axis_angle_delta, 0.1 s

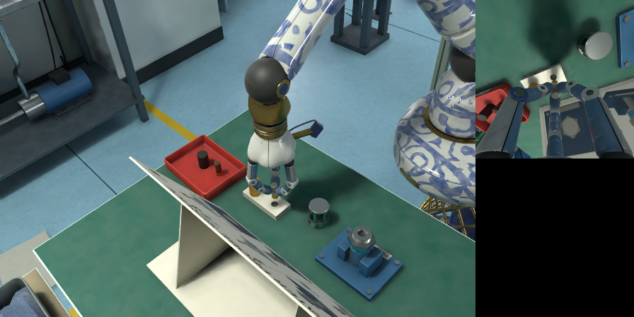R 537 -15 921, 0 0 -100, 60 80 0, 8, tips 0 -11 146, 11 6 146, -11 7 146. Camera 823 553 1616, -26 -67 -69, -89 44 -10

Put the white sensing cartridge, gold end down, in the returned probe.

position: -0.6 2.0 3.6; rotation: 0.01 0.93 0.37 0.2; gripper: 0.0; thumb: 0.0 1.2 -0.6; index: -1.4 -0.8 -0.9; middle: 1.5 -0.9 -0.9
